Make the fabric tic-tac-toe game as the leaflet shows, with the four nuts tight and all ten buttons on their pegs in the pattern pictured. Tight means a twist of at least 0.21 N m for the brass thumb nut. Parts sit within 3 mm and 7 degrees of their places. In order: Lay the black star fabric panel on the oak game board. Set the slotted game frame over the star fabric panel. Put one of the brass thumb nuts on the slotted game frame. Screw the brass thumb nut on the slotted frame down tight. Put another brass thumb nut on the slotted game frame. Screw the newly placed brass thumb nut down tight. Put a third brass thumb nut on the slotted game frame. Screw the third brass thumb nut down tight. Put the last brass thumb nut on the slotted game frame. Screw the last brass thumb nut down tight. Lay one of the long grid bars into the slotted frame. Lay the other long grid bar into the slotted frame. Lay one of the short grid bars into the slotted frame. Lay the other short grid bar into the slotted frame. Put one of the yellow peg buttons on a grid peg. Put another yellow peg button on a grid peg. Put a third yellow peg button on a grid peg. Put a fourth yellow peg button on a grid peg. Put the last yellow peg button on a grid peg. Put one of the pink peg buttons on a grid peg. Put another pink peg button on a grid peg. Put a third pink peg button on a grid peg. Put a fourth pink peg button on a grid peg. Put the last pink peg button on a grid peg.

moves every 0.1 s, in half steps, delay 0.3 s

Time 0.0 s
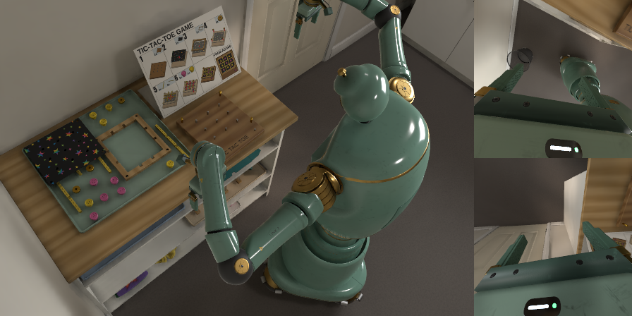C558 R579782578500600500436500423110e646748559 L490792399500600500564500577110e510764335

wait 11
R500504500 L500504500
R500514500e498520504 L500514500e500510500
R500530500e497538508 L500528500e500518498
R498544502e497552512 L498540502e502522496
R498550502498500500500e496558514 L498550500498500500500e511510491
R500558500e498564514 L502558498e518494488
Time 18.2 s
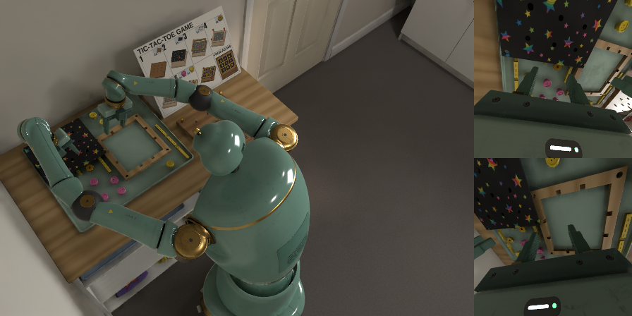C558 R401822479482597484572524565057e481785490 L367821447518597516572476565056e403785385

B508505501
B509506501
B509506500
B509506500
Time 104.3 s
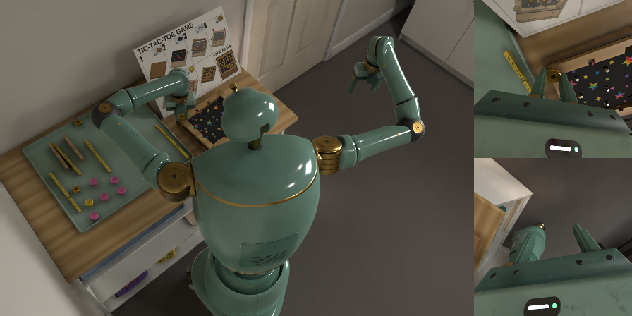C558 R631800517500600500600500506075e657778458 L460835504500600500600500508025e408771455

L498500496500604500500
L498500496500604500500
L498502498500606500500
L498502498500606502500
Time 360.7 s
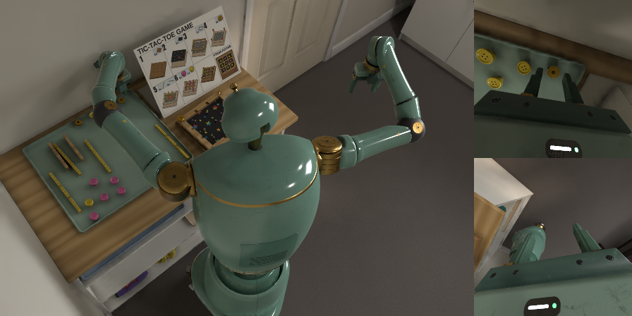C558 R631800517500600500600500506075e657778458 L395839532493599508572499569039e409771457

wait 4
L500502498
L500506498
L500510500
L502510500
L502510500
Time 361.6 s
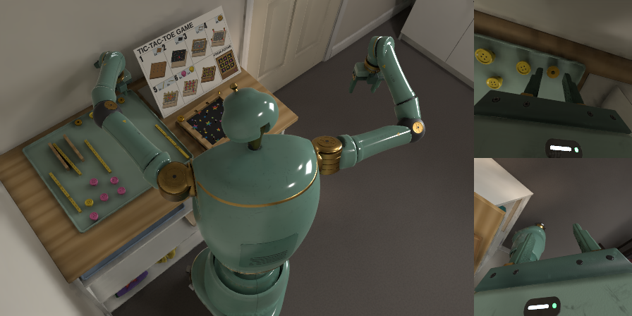C558 R631800517500600500600500506075e657778458 L395839532493599508572499569039e409771457

L502510498
L502512498
L502512498
L500510500
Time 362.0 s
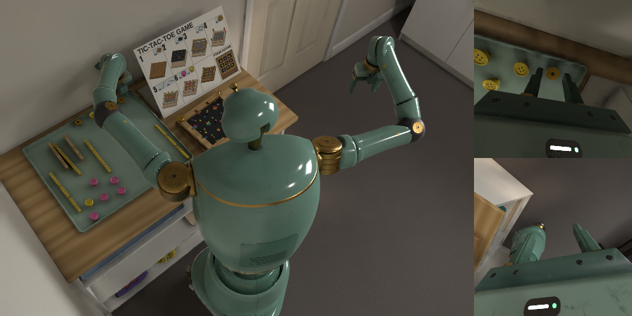C558 R631800517500600500600500506075e657778458 L395842532493599508573499569039e409772457

L500510500
L500510498
L500506498
hold
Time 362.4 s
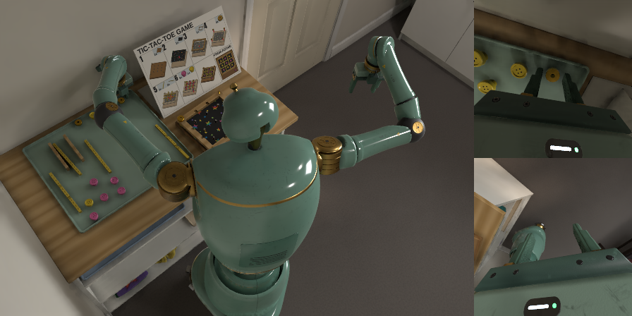C558 R631800517500600500600500506075e657778458 L395844532493599508573499569039e409774457

L500500500
hold
hold
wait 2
L500498498500500500495
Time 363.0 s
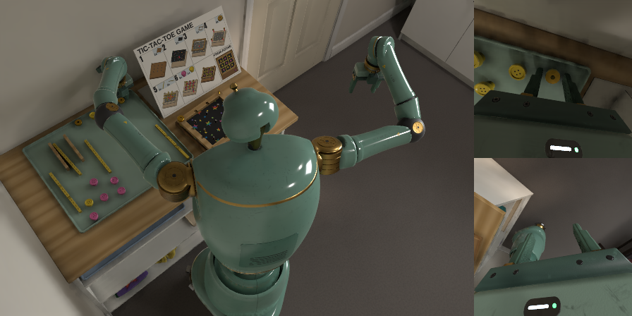C558 R631800517500600500600500506075e657778458 L396846532493599508573499569039e409775458

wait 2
L500498500500500500495
hold
L502500498500500500495
L500500498
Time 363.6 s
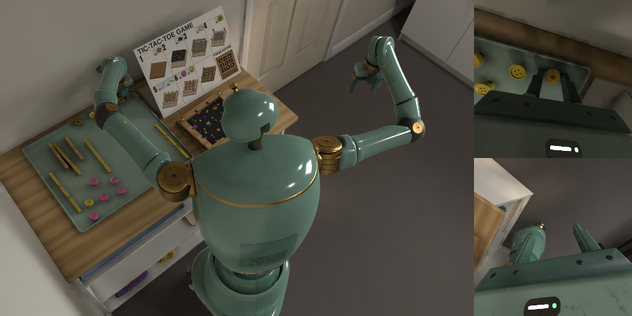C558 R631800517500600500600500506075e657778458 L396846532493599508573499569034e409775457

L500500498500500500495
hold
hold
hold
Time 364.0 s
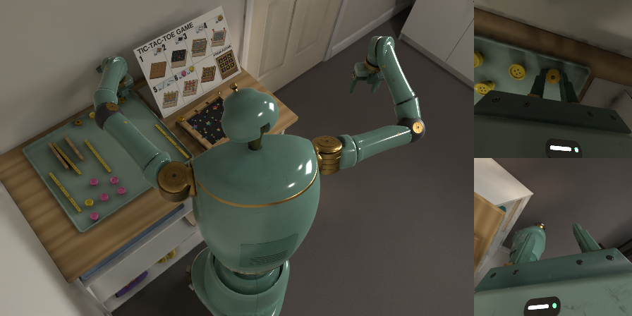C558 R631800517500600500600500506075e657778458 L396846532493599508572500569026e409775457

L500500500500500500495
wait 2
L500492500
L500482498
L500472496
L501466494
L503458490
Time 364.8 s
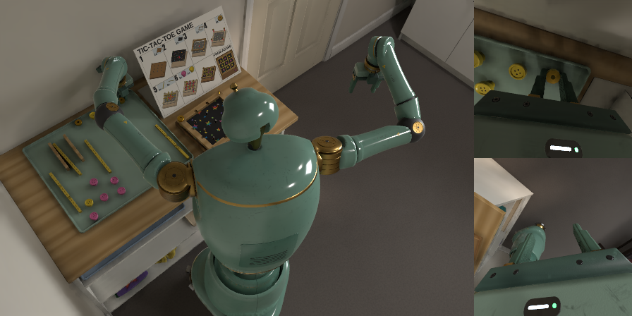C558 R631800517500600500600500506075e657778458 L396845532493599508573500569025e409774458

L508452485e490464481
L515454474
L525464461
L541476444e466482448
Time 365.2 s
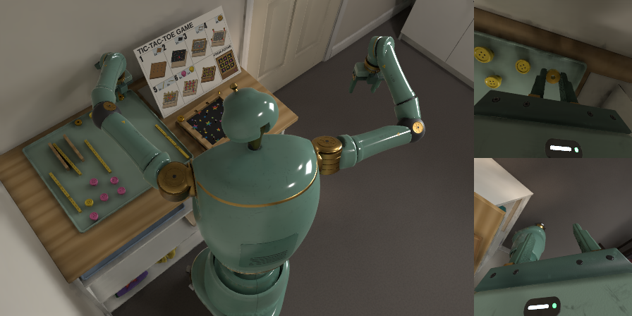C558 R631800517500600500600500506075e657778458 L396839531493599508573500569025e408771456

L554486434
L559490424
L560494420
L562494421
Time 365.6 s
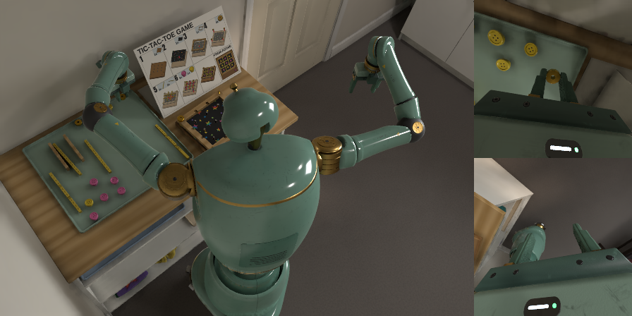C558 R631800517500600500600500506075e657778457 L401831523493599508573500569025e403764447

L563492423
L571494430
L576496438
L586498458
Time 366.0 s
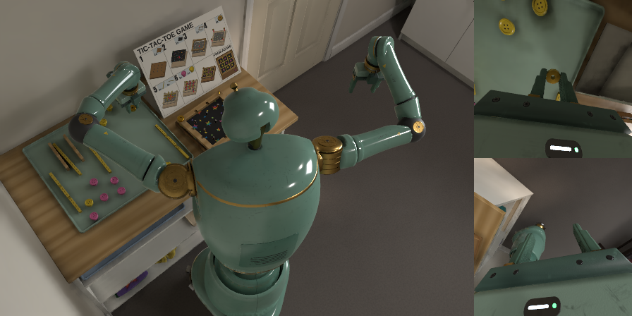C558 R631800517500600500600500506075e657778457 L414829508493599509572499569025e396761435

L593496481
L596496507
L593496527e550470570
L588498540e560474575
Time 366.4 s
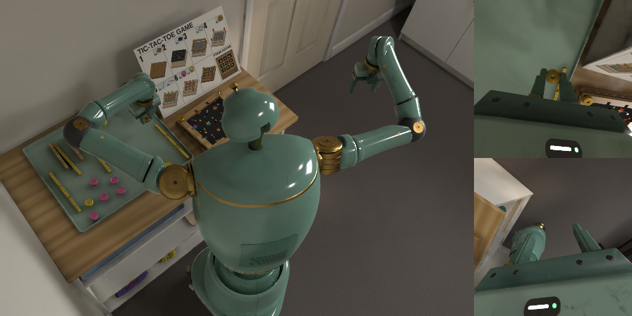C558 R631800517500600500600500506075e657778457 L430828495493599508572500569025e396759431

L585500548
L582498554
L580498558
L582496560
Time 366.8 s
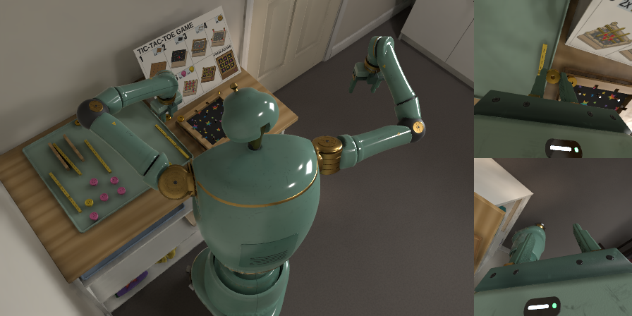C558 R631800517500600500600500506075e657778457 L449828500492599507572500569025e406753445

L581498562
L577498565
L573502565
L570502569
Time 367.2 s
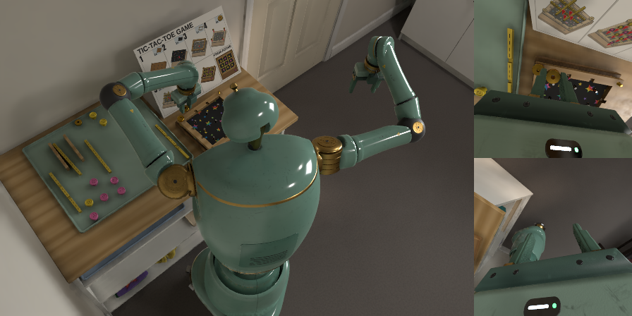C558 R631800517500600500600500506075e657778457 L466828512493599507572500569025e420751460

L569502568
L561500562
L550500554
L537502543
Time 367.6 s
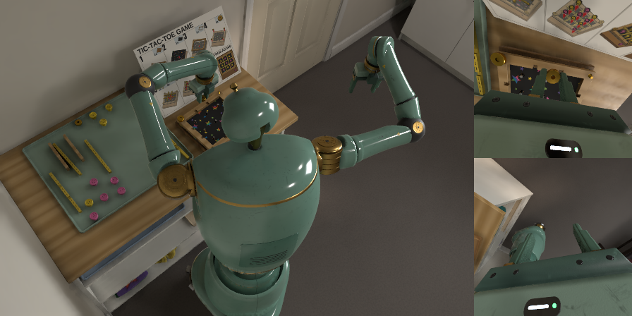C558 R631800517500600500600500506075e657778457 L482828526493599507572500569025e437754471

L531504532
L522506519
L513508512
L507510505
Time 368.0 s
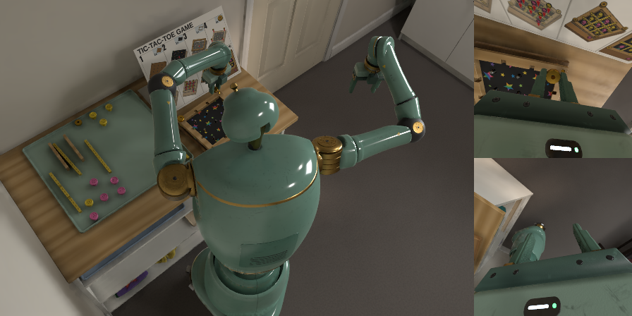C558 R632800517500600500600500506075e657778457 L493829537493600507572500569025e452760478

L504512502
L502510500
L500506500
L500502498
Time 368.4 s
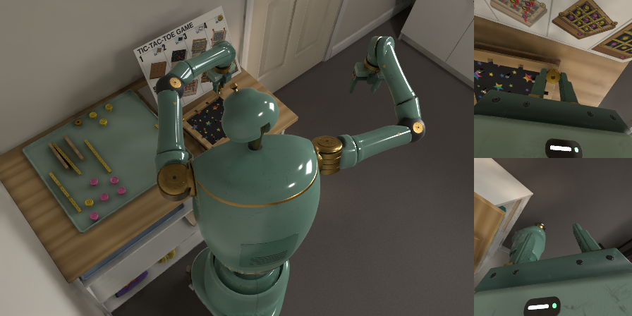C558 R631800517500600500600500506075e657778457 L496831540493599508572500569025e457763479

hold
hold
hold
hold
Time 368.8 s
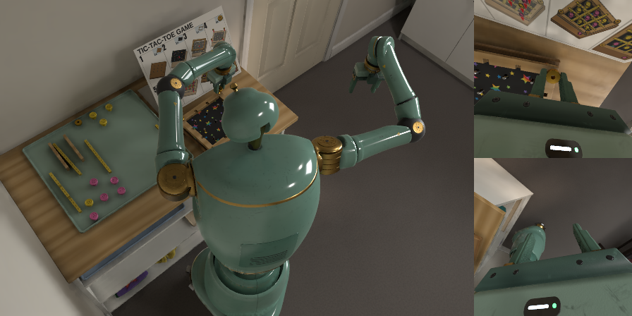C558 R631800517500600500600500506075e657778457 L496832540493599508572500569025e457764479

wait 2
L500500500
hold
L502502498
L500502498
L500502498
L500502498
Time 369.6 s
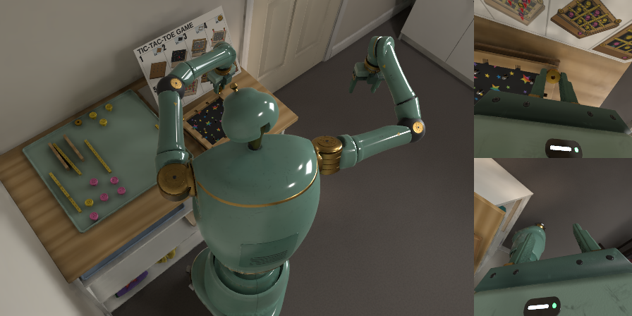C558 R631800517500600500600500506075e657778457 L496833541493599508572500569025e457764479

L502502498
L502502500
L502502500
L502504500
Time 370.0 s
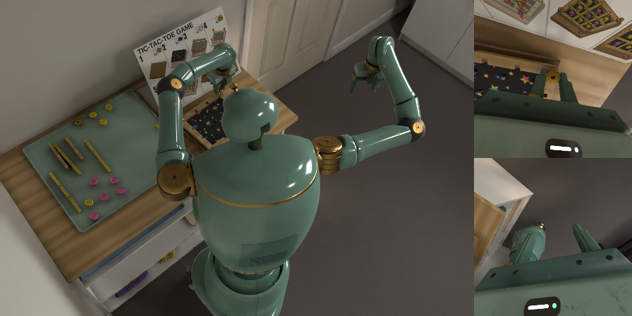C558 R631800517500600500600500506075e657778457 L496833540493599508573500569025e457765479

L500498500
hold
hold
hold
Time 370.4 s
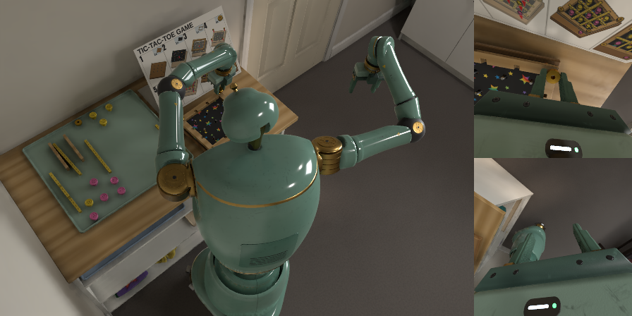C558 R631800517500600500600500506075e657778457 L497833541493599508572500569025e458765480

hold
hold
hold
L502500498
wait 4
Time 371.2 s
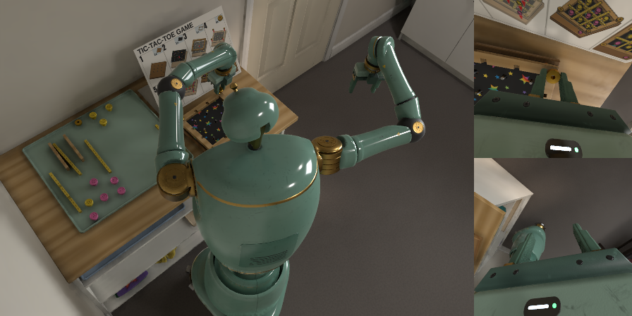C558 R631800517500600500600500506075e657778457 L497833541493599508572500569025e457765480

L500500498
L498500498
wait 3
L498500498
L498502498
L500504500
L500502500
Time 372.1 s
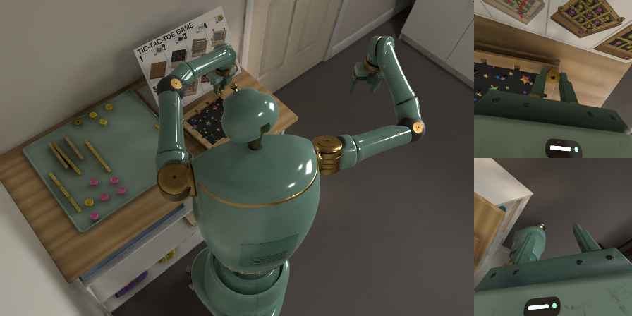C558 R632800517500600500600500506075e657778457 L497834540493599508573500569025e457765480

hold
L498500498
L498502498
L500504498
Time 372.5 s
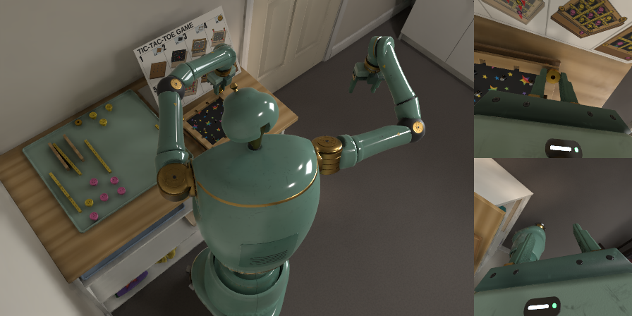C558 R631800517500600500600500506075e657778457 L496834540493599508573500569025e457765480

hold
L500498498
hold
hold
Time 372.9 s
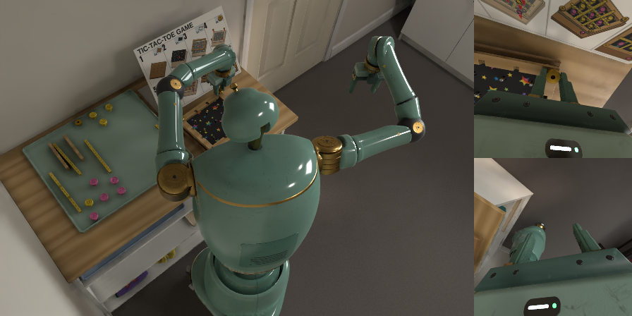C558 R632800517500600500600500506075e657778457 L496835540493599508572499569025e457765480

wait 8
L500498496500500500514
L500498496500500500511
hold
hold
L500500500
hold
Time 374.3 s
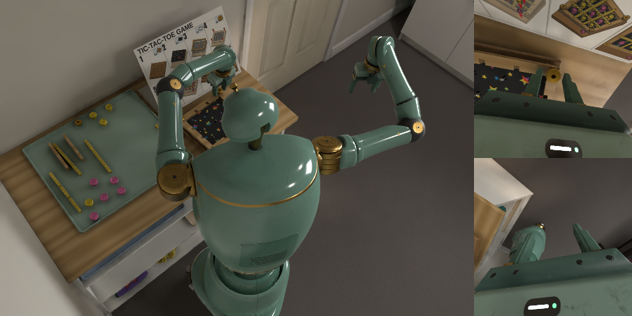C558 R632800517500600500600500506075e657778457 L496835540493599508572499569037e456765480

hold
L500498500498500498500
L500500500496500496500
L502504500493500493500
L502506500491500493500
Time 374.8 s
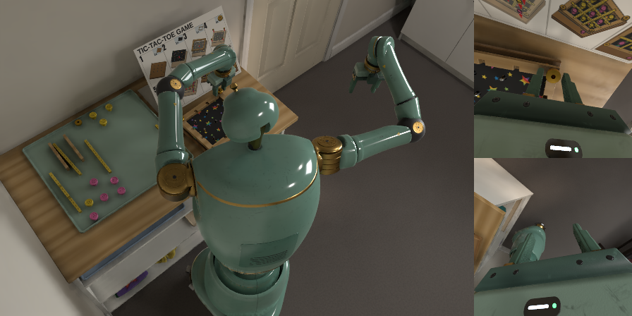C558 R631800517500600500600500506075e657778457 L496835540493599508572499569036e457765480

L500504500491500493500
L500502500495500495500
L498500498496500498500
hold
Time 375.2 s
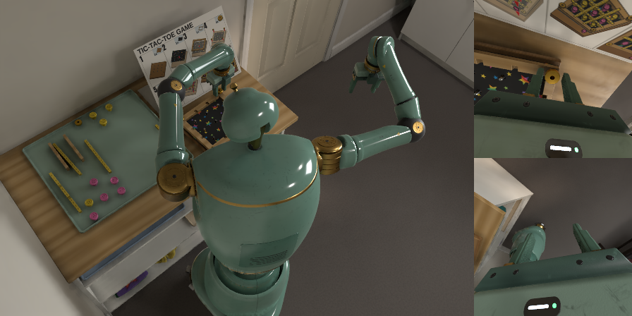C558 R631800517500600500600500506075e657778457 L497836540498600502572500569036e457768480

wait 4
L498498498
hold
hold
L500500498
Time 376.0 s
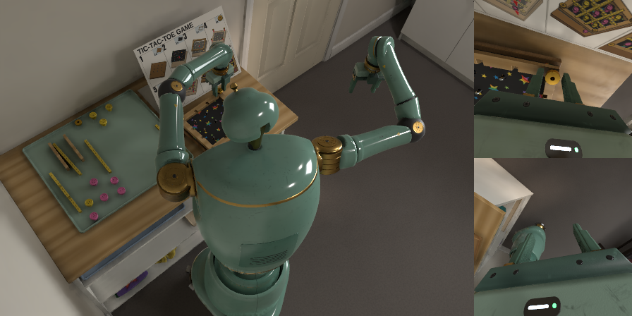C558 R631800517500600500600500506075e657778457 L496836540500600500572500569036e458769480

hold
L500500498500500500496
hold
L500498500500500500496
hold
L500498498500500500496
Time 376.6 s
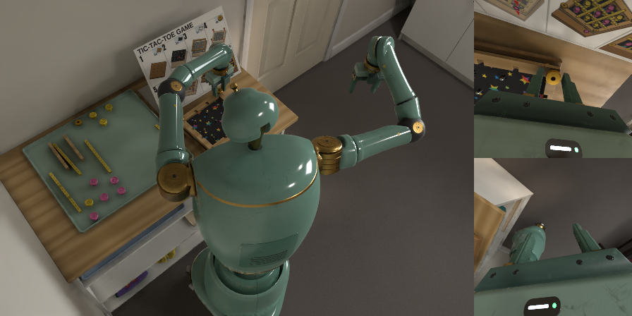C558 R631800517500600500600500506075e657778457 L496836540500600500572500569032e457769480

hold
L500498498500500500496
hold
hold
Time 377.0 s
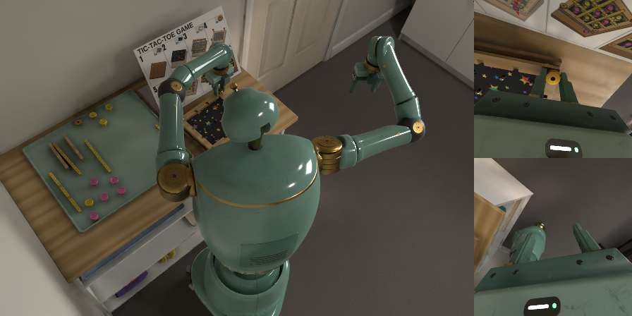C558 R631800517500600500600500506075e657778457 L496836540500600500572500569025e457769480

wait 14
L500498498500508500500
L500498498500520500500
L500498498500528500500
L500498498500532500500
L500498498500532500500
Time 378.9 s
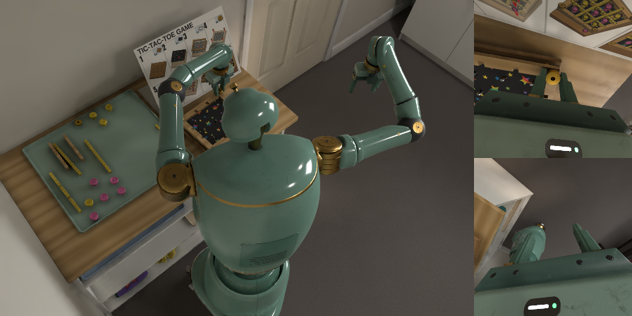C558 R631800517500600500600500506075e657778457 L496836540500600500575500566025e457769480

L500498500500532500500
L500498500500532500500
L500498500500532500500
L500498498500530500500
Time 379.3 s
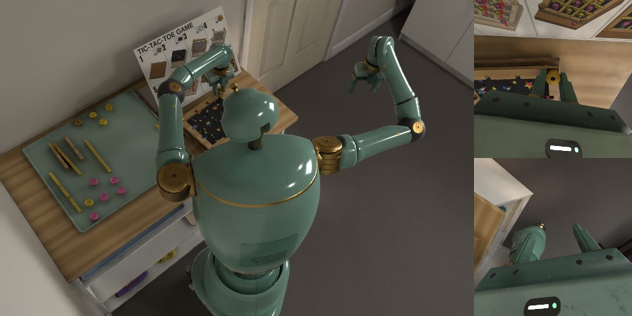C558 R631800517500600500600500506075e657778457 L496836540500600500588500547025e457771481

L500498498500530500500
L500498498500532500500
L500498500500532500500
L500498500500532500500
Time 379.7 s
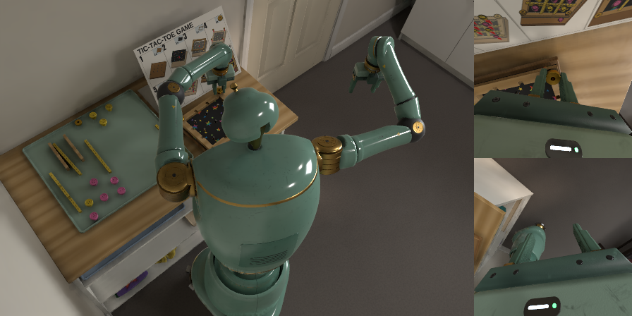C558 R631800517500600500600500506075e657778457 L496836540500600500597500526025e456772481

L500498500500532500500
L500498498500532500500
L500498498500530500500
L500498498500530500500
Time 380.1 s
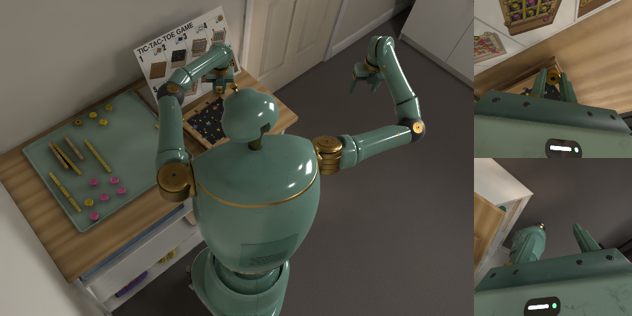C558 R631800517500600500600500506075e657778457 L496836540500600500600500502025e456774481

L500498500500532500500
L500498500500524498500
L500498500500512498500
hold
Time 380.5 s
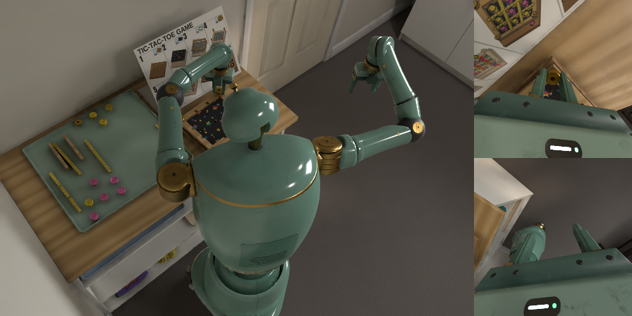C558 R631800517500600500600500506075e657778457 L496836540499600500598501480025e456775481

hold
L500500498500504500500
L500500498500530500500
L500500498500560500500
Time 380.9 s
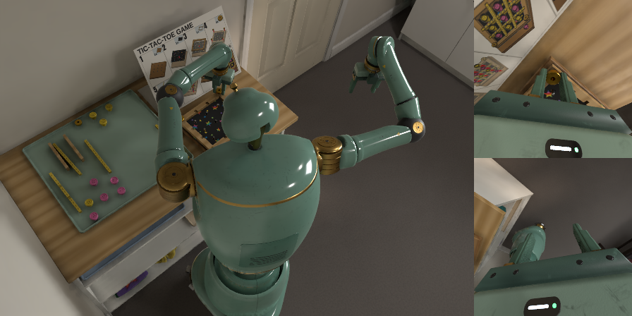C558 R631800517500600500600500506075e657778457 L496836540500600500596500471025e455776481

L500500500500576500500
L500498500500578500500
L500498500500578500500
L500498500500576500500
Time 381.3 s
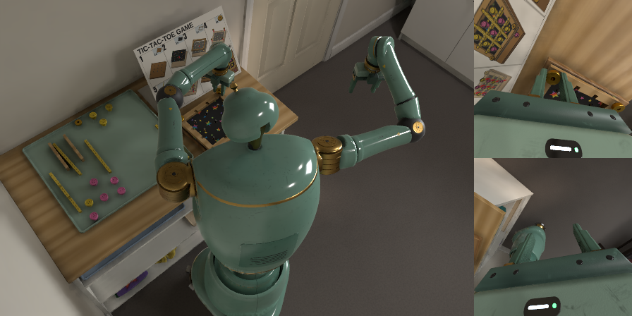C558 R631800517500600500600500506075e657778457 L496836540500600500584500445025e455777481

L500498498500576500500
L498498498500578500500
L500498498500578500500
L500498498500578500500
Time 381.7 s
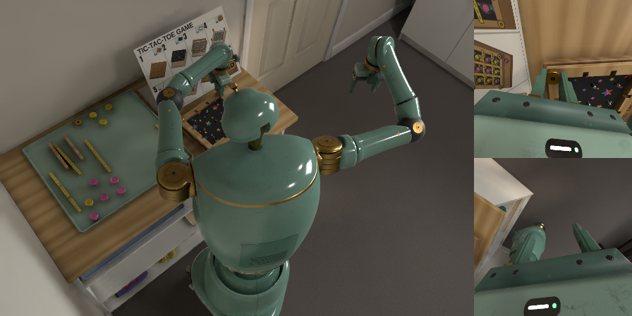C558 R631800517500600500600500506075e657778457 L496836540500600500541500409025e455781481

L500498498500578500500
L500498498500578500500
L500498498500576500500
L500498498500576500500
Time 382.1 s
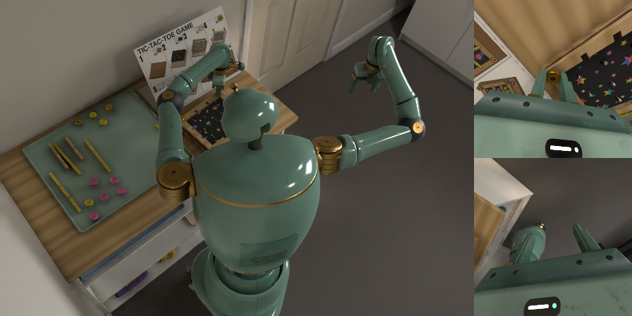C558 R631800517500600500600500506075e657778457 L496836540500600500485500401025e455784481

L500498498500578500500
L500498498500578500500
L498498498500578500500
L498498498500578500500
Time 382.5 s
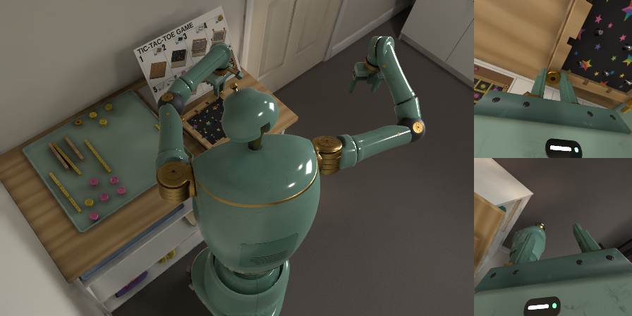C558 R631800517500600500600500506075e657778457 L496836540500600500434500425025e455787481

L500498498500578500500
L500498498500576500500
L500498498500576500500
L500498498500578500500
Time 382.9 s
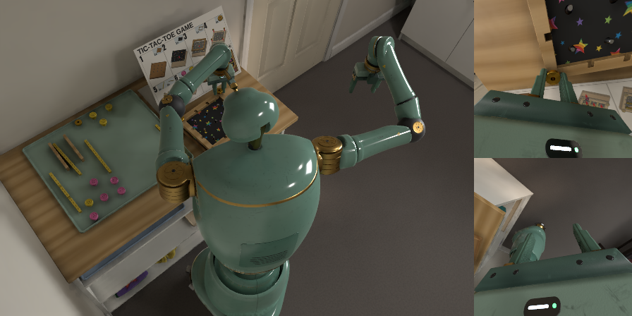C558 R632800517500600500600500506075e657778457 L496836540500600500404500472025e456789480

L500498498500578500500
L498498498500578500500
L498498498500578500500
L498498498500578500500
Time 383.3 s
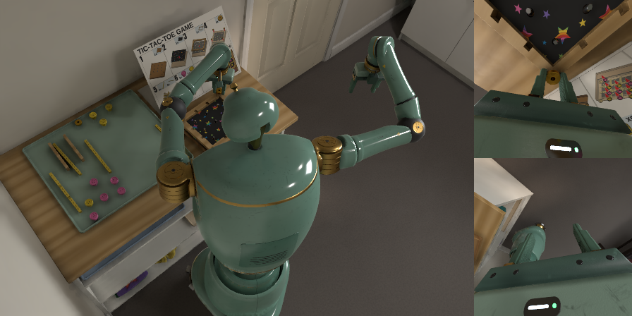C558 R631800517500600500600500506075e657778457 L496836540500600500404500528025e457792480

L500498500500572500500
L500498500500544500500
L500498500500516500500
hold
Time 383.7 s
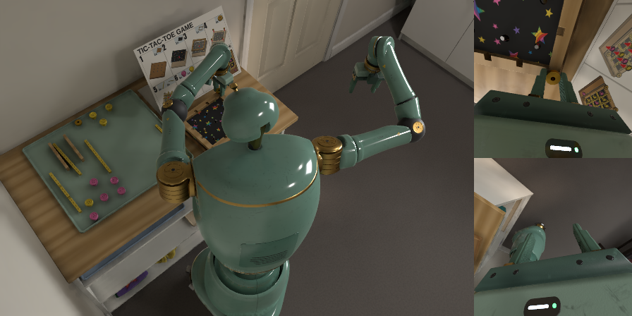C558 R632800517500600500600500506075e657778457 L496836540500600500434500575025e458794480

hold
L500498500500500500515
hold
hold
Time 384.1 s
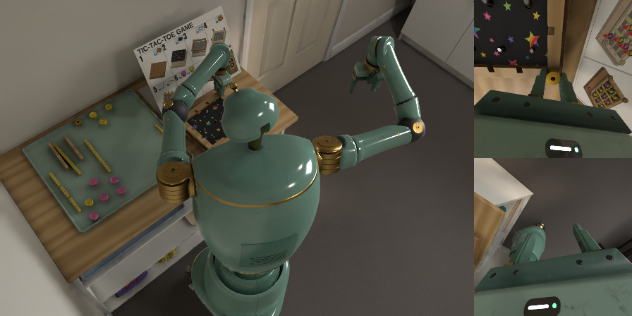C558 R631800517500600500600500506075e657778457 L496836540500600500445500583025e459795480

L500500498
hold
hold
hold
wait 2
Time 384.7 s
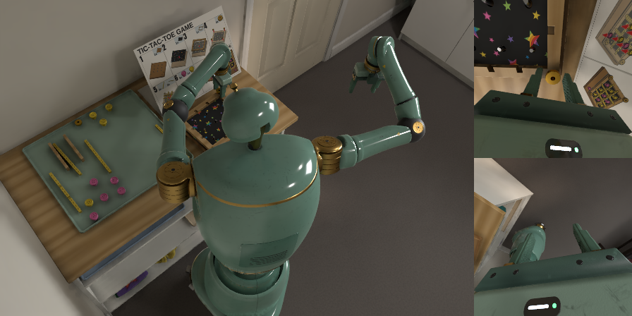C558 R631800517500600500600500506075e657778457 L496836540500600500445500584040e459795480

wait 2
L500498498500486500500
L500498498500462500500
L500498498500444500500
L500498498500436500500
L498498500500436500500
L498498500500436500500
